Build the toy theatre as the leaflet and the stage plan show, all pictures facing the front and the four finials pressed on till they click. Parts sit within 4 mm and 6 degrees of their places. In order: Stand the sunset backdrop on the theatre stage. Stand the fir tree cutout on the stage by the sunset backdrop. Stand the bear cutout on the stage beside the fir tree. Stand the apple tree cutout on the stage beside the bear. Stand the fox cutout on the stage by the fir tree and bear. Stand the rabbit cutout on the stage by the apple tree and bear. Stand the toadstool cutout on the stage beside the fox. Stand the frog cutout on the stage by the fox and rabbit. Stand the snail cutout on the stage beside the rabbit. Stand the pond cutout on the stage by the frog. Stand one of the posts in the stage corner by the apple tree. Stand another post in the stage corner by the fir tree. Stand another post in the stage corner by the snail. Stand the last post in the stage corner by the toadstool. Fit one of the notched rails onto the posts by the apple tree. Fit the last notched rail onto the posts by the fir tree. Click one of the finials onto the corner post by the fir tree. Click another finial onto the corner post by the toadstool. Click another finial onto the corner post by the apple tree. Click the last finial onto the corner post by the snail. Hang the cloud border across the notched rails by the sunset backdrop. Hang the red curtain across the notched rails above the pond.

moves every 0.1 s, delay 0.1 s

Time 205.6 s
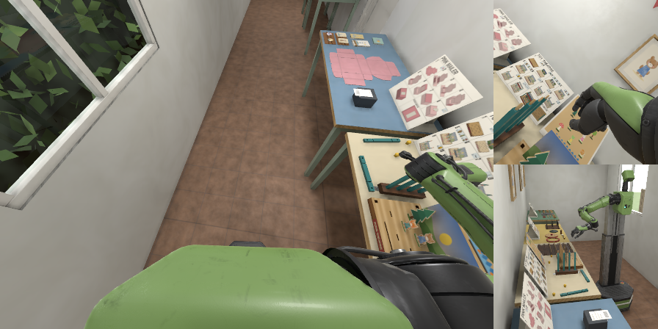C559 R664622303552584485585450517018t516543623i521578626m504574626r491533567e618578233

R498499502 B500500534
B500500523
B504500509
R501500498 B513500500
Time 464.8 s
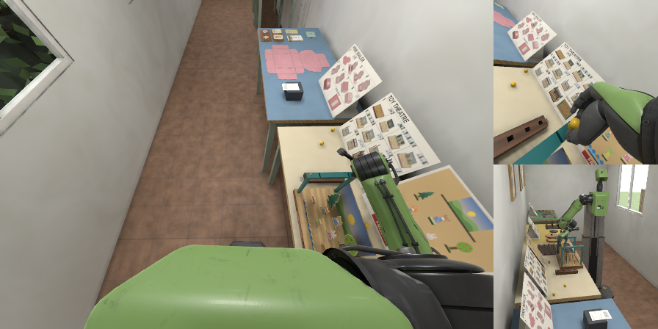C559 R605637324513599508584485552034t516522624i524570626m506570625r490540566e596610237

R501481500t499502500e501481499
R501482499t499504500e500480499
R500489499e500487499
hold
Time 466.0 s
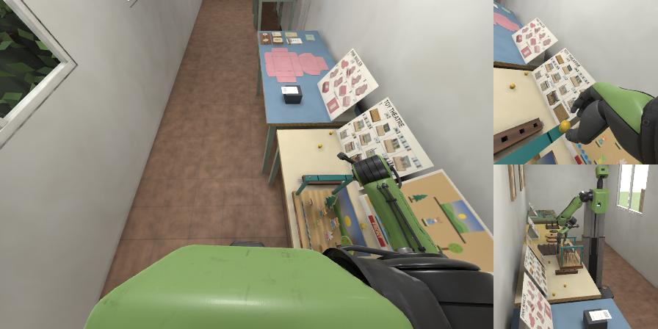C559 R607637322518598507579481558034t515523625i524571626m506571626r490540566e598608234

R514513490496484492500
R516521494496484493500
R516527495497484496500
R515530494498484498500
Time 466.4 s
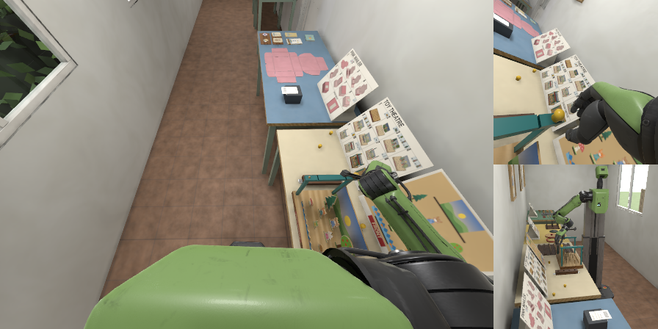C559 R614643318527596507562477575034t515523625i524571626m506571625r490540566e605599226

R514531492498485500500
R514531490498485501500
R513529488499486501500
R513528487499487502500
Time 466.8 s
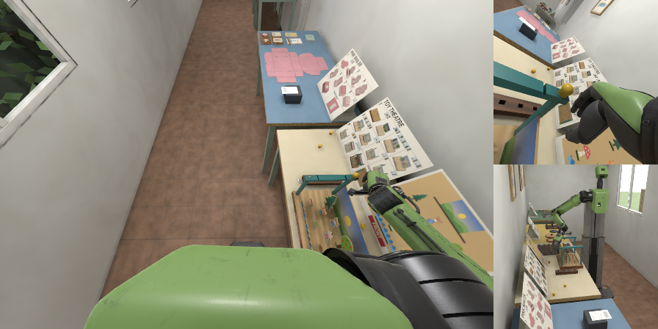C559 R620656315526596510544479587034t515523625i524571626m506571625r490540566e609592220

R512526485499487503500
R512524483499487503500
R512521480500487504500
R512520478500487504500
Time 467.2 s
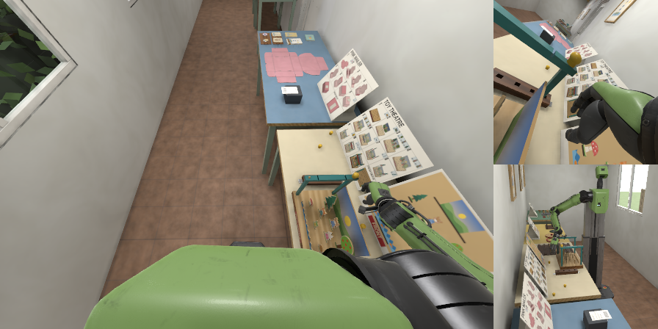C559 R625667308520597513527482594034t515523625i524571626m506571625r490540566e611587216

R512517476500488504500
R512515474500488505500
R512512473500489505500
R511510471500490505500
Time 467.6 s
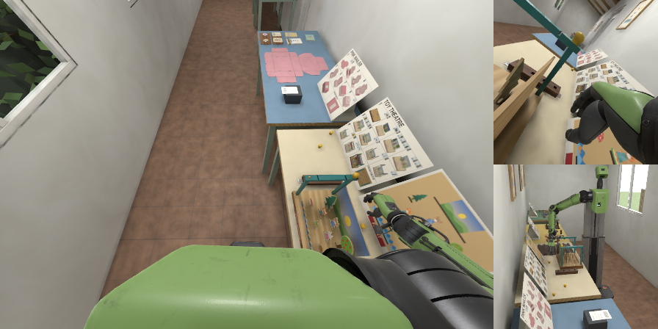C559 R630674298511598516511483598034t515523625i524571626m506571625r490540566e613583214

R509507473500491505500
R508505475500492505500
R506503481501494504500
R503501487
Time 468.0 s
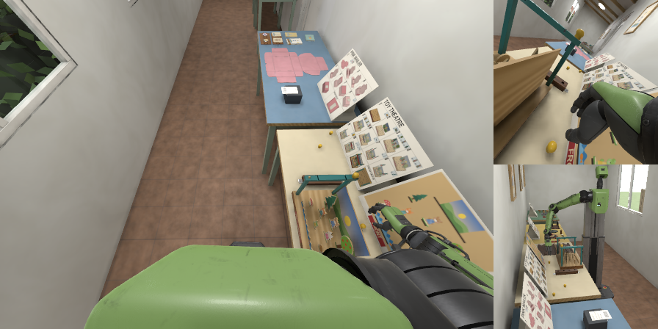C559 R633677288502599517500483599034t515523625i524571626m506571625r490540566e614580213

R501501492500498501500
R500500496
R501500498
hold
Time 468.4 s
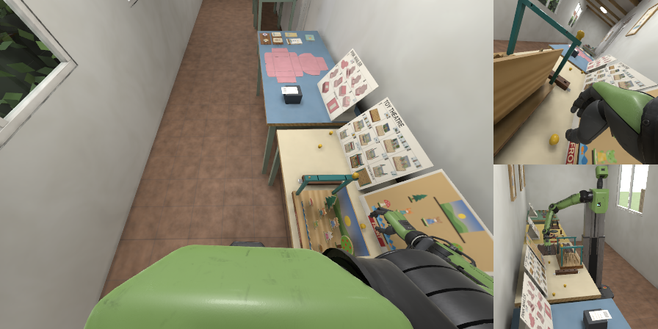C559 R634677285500598517498483598034t515523625i524571626m506571625r490540566e614580212

R500500499500500500500
hold
hold
R500502500
R500509500e500509500
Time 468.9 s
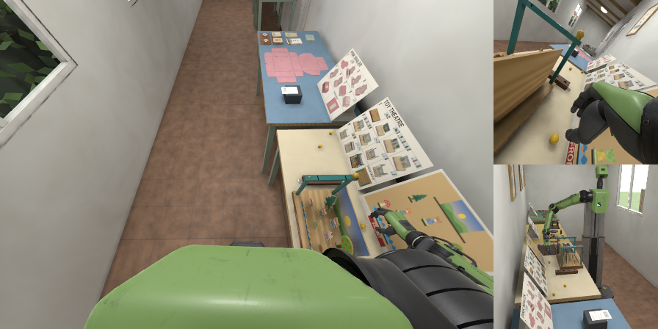C559 R634677284500599517497483598034t515523625i524571626m506571625r490540566e614580212

R500517500e500517500
R500523501e499524499
R500524501e499525500
R500521501e501521501
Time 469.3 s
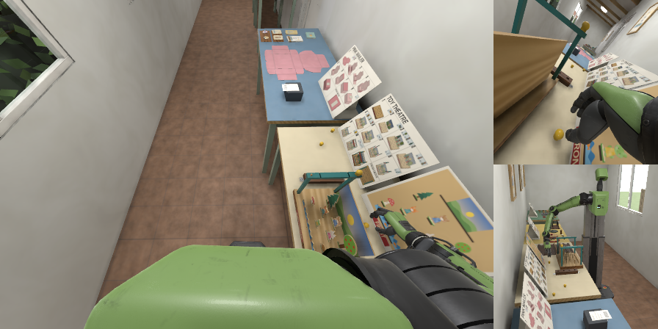C559 R634678284500598517498483598034t515523625i524571626m506571625r490540566e613579212

R500512500e501512501
R500504500e501504500
hold
hold
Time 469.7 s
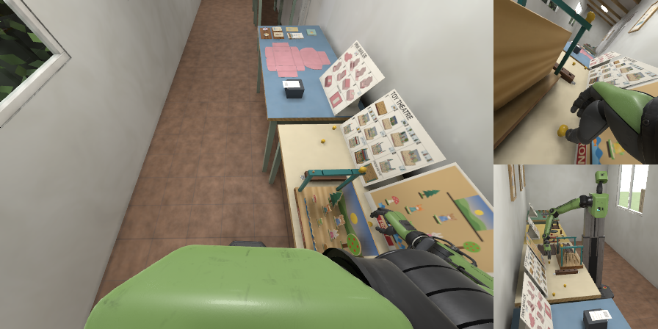C559 R634677284500599517498483598034t515523625i524571626m506571625r490540566e613580212

R499500499
R499501498500499500500
hold
hold
hold
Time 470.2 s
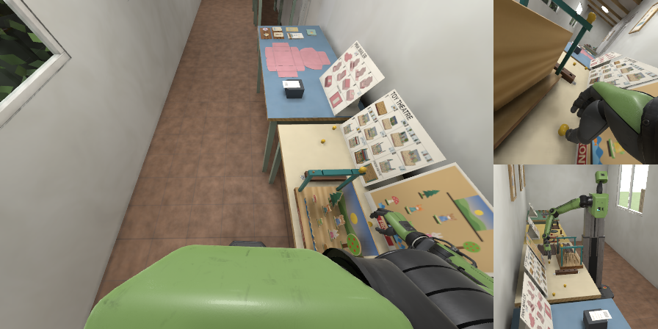C559 R634678284500598517497483598034t515523625i524571626m506571625r490540566e613580212

R499502500
R499509500e500509500
R500517500e500517500
R500522501e500522500
